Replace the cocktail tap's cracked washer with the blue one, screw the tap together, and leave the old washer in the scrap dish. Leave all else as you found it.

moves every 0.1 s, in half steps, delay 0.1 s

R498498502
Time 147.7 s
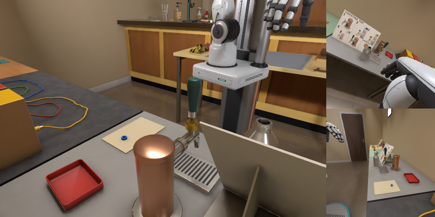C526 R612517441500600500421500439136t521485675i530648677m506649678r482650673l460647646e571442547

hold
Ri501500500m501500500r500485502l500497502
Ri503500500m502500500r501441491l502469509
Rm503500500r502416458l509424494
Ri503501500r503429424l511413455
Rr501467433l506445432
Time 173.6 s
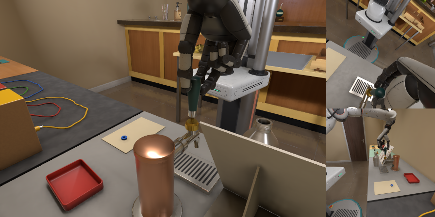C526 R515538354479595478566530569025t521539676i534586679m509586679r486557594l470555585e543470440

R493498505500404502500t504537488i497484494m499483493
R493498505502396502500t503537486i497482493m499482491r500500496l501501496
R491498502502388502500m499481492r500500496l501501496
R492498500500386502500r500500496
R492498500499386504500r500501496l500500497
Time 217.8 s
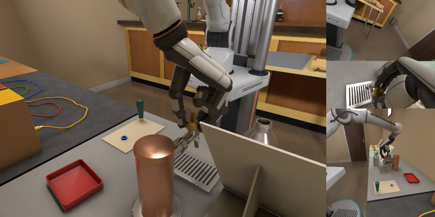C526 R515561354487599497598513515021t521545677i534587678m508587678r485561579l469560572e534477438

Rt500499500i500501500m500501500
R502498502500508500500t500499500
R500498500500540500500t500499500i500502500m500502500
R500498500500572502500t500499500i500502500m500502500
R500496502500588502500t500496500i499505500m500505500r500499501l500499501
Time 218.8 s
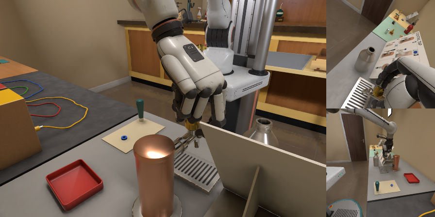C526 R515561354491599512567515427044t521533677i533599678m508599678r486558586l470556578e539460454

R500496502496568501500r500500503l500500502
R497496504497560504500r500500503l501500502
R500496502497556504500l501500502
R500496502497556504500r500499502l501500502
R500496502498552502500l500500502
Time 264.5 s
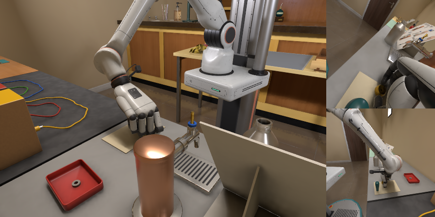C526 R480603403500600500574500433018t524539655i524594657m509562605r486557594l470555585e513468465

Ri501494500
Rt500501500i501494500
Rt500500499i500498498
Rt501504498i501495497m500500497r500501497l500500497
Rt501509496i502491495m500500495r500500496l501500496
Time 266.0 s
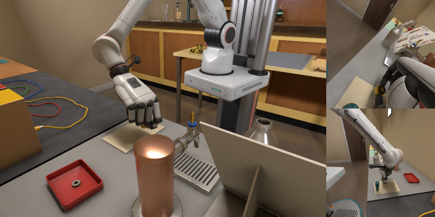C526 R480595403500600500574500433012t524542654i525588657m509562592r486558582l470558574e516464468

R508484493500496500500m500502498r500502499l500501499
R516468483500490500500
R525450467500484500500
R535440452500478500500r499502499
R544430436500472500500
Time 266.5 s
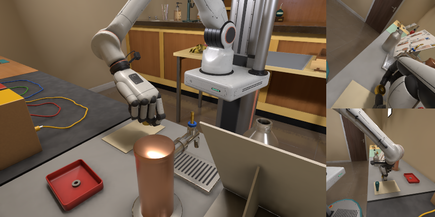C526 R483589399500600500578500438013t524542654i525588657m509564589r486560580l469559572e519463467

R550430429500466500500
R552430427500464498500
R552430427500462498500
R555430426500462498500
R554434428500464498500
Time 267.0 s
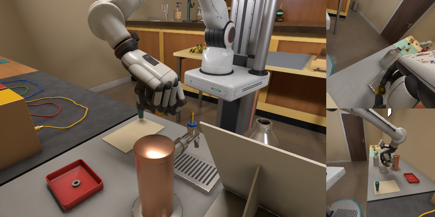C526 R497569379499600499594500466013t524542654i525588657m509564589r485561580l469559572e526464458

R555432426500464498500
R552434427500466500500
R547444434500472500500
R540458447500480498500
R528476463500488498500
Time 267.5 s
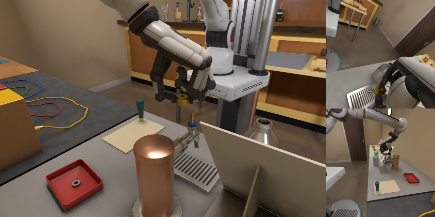C526 R511552359499600500600501498013t524542654i525588657m509564589r485561580l469559572e530474443

R517492477500494500500
R508498491500496500500
hold
R500498502
hold
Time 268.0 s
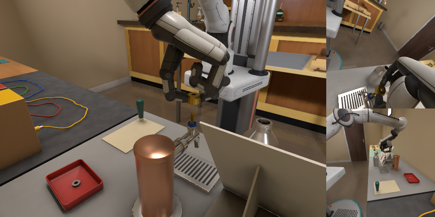C526 R515549353500600500600500505013t524542654i525588657m509564589r485561580l469559572e530481438

hold
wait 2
R499496504
R497496504
hold
hold
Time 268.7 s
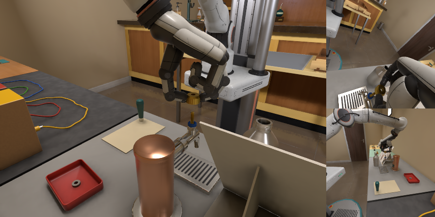C526 R515549353500600500600500505013t524542654i525588657m509564589r485561580l469559572e530481437

hold
R503514505
R503530505
R501538504
R501536504
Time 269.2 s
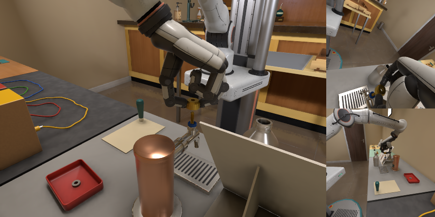C526 R515554353500600500600500505013t524542654i525588657m509564589r485561580l469559572e530481437

R501528504
R502516502
R500510502
R499508504
hold
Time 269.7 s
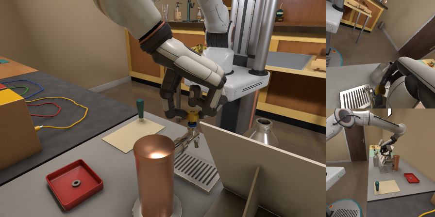C526 R515560353500600500600500505013t524542654i525588657m509564589r485561580l469559572e530482437

R502498502
hold
R502498502
hold
hold
R499512504
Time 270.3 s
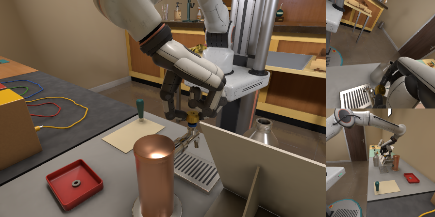C526 R515561353500600500600500505013t524542654i525588657m509564589r485561580l469559572e530482437

R499524504
R502524502
R502514502498506500500
R499506504498536500500
R495502503500568500500
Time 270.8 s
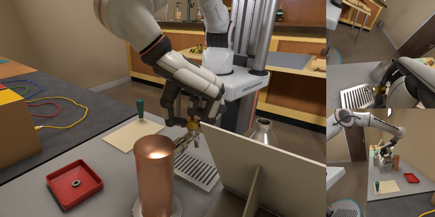C526 R515565353500600500600500500013t524542654i525588656m509564589r485561580l469559572e530482437

R495502503500586500500
R495502503498590502500
R495502503496592501500
R497502505495592503500
R497500505497592504500
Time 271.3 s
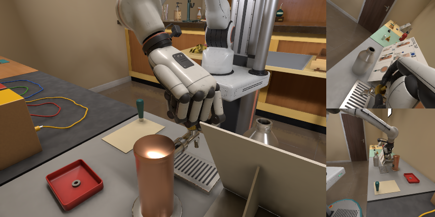C526 R514566353501600502568500427013t525542654i525588656m509564589r485561580l469559572e535463453

R499500506497580504500
R499500506497564504500
R499502506497554504500
R499502506498550502500
R499502506500544502500
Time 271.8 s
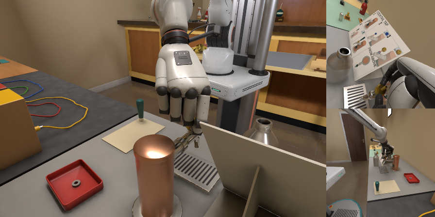C526 R514566354501600500508500400013t525542654i525588656m509564589r485561580l469559572e545452466

R499502504499534504500
R499502504499528504500
R499502506502528502500
R499502504502528500500
R501502504500528500500
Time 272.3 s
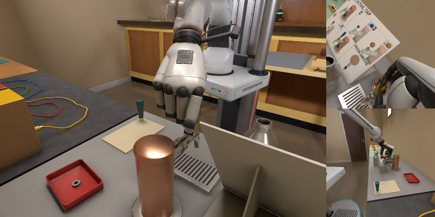C526 R514566354500600500477500403013t525542654i525588656m509564589r485561580l469559572e550449469

R501502504500526502500
R501502504502526502500
R501502504502530500500
R501502504502532500500
R501502504502530502500
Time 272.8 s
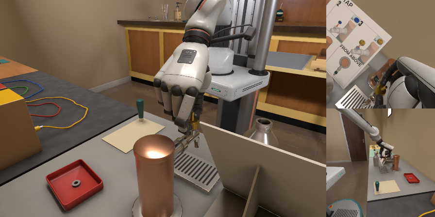C526 R514566354501600500451500413013t524542654i525588656m509564589r485561580l469559572e553448470

R501502504502530502500
R499502504500532502500
R501502504500532502500
R501502504502538500500
R501502504502560500500
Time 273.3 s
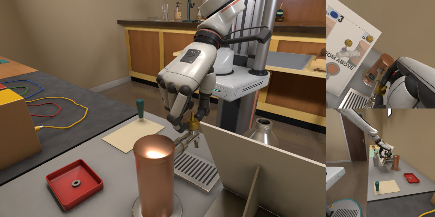C526 R514566354501600499427500431013t524542654i525588656m509564589r485561580l469559572e555449468

R501502504502582502500
R501502504502592502500
R502502502502594500500
R502502502504592501500
R502502500504594501500
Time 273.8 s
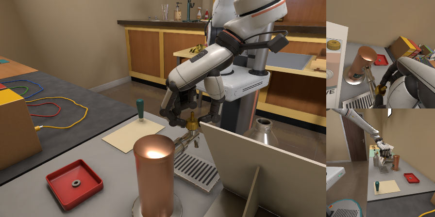C526 R514566355500600499400500503013t524542654i525588656m509564589r485561580l469559572e558456455

R502502500502594498500
R502502500502592498500
R502502500502590498500
R502502500502582498500
R500502500502574498500t503511496
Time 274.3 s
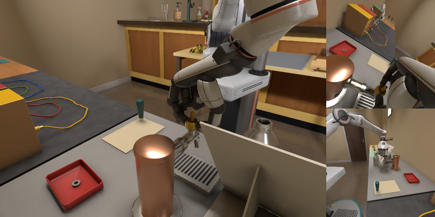C526 R515566355499600499439500579013t523542654i525588657m509564589r485561580l469559572e555475434

R500502500500568498500
R500502500500548498500
hold
hold
hold
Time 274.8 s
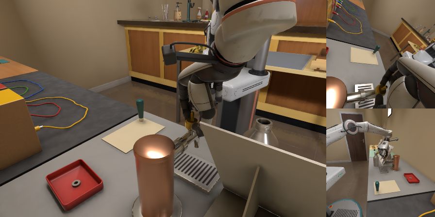C526 R516566354500600500476499597013t524542654i525588657m509564589r485561580l469559572e549492424

Rt502507498i501493498
Rt500502500i500498500
R500502502498498500500t500499500i500501500
R500502502498492500500t500498500i500501500
R499500504500470500500t500498500i500501500
R499496504498446500500t500497500i500502500
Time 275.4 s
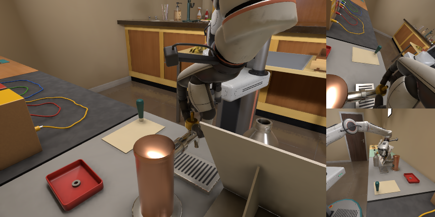C526 R515566354500600500471500596016t524540654i524591657m509564589r485561580l469559572e549491425

R501494506498434500500t499493500i499508499m500499504r500499502l500499502
R499494506498428500500t500494500i499508499m500499508r500500505l500500505
R499496504496420497500t500497500i499505499m500499508r500498505l501498505
R497494504496414497500t500501500m500500509r500497509l501497508
R499492504496410499500i500499500m500499508
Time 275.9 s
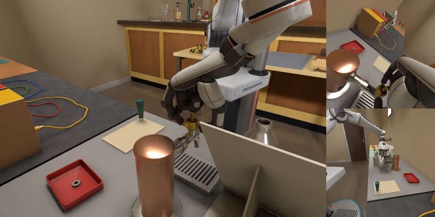C526 R515567355503600500416503555025t524534654i524599656m509563597r485560585l469558577e556471437

R499494504496406499500m500499507r500501505l500500504
R500494502498402498500m500499504r500500503l501500502
R498494502498400498500r500500503l501500502
R498494502496410497500m500500501r500499502
R499494504496426497500r500499502
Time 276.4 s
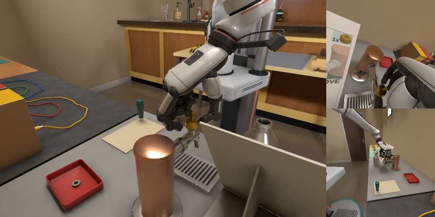C526 R514566355505600504406506467023t523535654i524598656m509562605r486558593l469556584e557454457

R498494502498434500500
R498496502498440498500
R498496502498452498500
R498494502498460498500
R498496502498462498500
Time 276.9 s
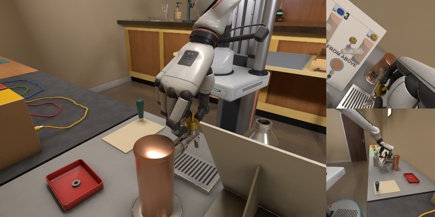C526 R514566354504600507438508422023t523536654i524598656m509562605r486557594l470556584e554450466

R498498502498462498500
R497496504498464498500
R498496502498464498500
R498496502500462500500
R500498502500462498500
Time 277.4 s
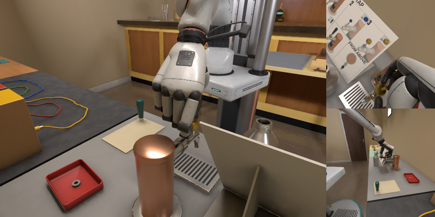C526 R514566354502600508470508405023t523536654i524598656m509562605r486557594l470556584e551450467

R500498500500460498500
R498496500500460498500
R500496502500460498500
R502496500498454498500
R502496500500444498500
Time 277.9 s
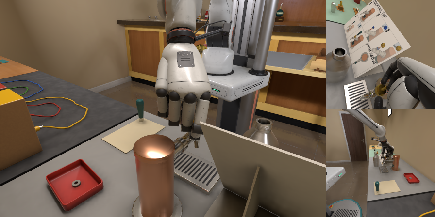C526 R514566354498600510508510401023t523536654i524598656m509562605r486557594l470556584e547452465

R500498500502436498500
R500498502502432498500
R502498502502420498500
R502498500502412498500
R502498502504406499500
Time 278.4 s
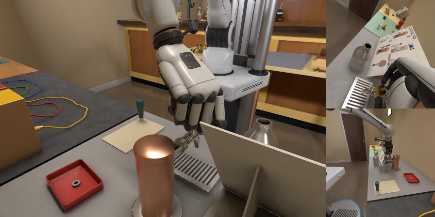C526 R514566353491599507569511428023t523536654i524598656m509562605r486557594l470556584e539459456

R503498505504404501500
R503498505504404501500
R504498503504408501500
R504498503504426501500
R501498504506466501500
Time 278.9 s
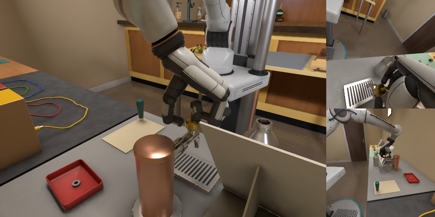C526 R514566353487599496599514509023t523536654i524598656m509562605r486557594l470556584e534475440

hold
R499500504
hold
R502498502500500500500t501505500i501495500
hold
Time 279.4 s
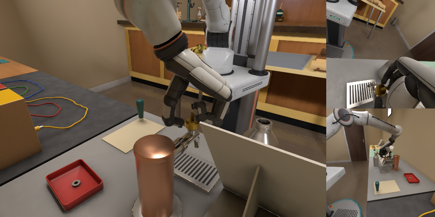C526 R515566353486599498597514517023t523536654i524598656m509562605r486557594l470556584e534480436

Ri501495500
Ri500495500
Rt499497500i500495500
Ri500495500
Rt500502499i500497498r500500499
Rt501512497i502490495m500500496r500501496l501500498
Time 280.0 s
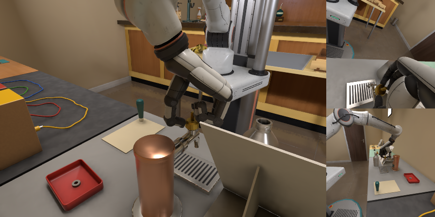C526 R515566353487599497597514518017t524538654i525590657m509562605r486557594l470556584e534480436

Rt502520493i503483491m500499495r500500496l501501496
Rt502520492i504481490r500500496
R500496502500518500500t503521492i504479490m500500495r500500496l501501496
R498496502500552500500m500500495r500500496l501501497
R498496502500580500500r500501496l500501497
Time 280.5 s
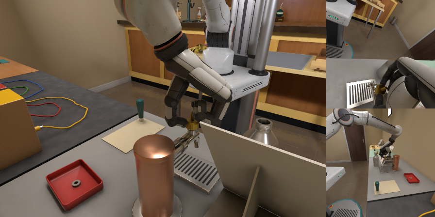C526 R515566353486599499598514512011t524543653i525589655m509561600r486557589l470557580e534479437

R497498504498592500500m500500496r500501496l500501497
R497498504496596501500m500500496r500501496l500501497
R497498504496592501500
R497498504496588501500m500501496r500501496l500501497
R497496504496584501500
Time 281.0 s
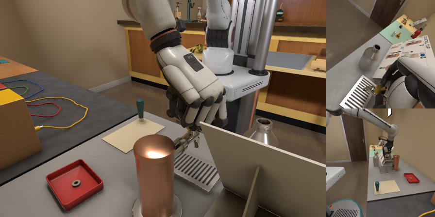C526 R514566353490599511575515435011t524543654i525588656m509561593r486558583l470559575e537464451

R499498504496576501500
R499498504497564504500m500502499r499502499l500500499
R499498504497558504500
R499498504497556504500
R499498504498552502500
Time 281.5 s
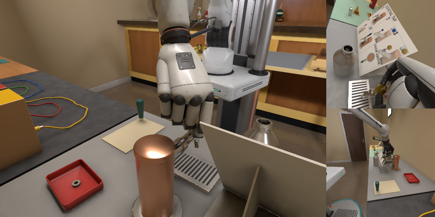C526 R514566354499599514516515402012t525543654i525588656m509564589r486560580l469559572e545454461

R499498504500550502500
R499498504500548502500
R499498504500546502500
R499498504502546502500
R501498504502546502500
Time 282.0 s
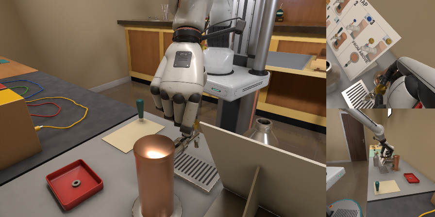C526 R514566354506599513468514406012t525543654i525588656m509564589r485560580l469559572e550451465

R501498504502548502500
R502498502502550502500
R500498502502550502500
R499498504502552502500
R501498504502564502500
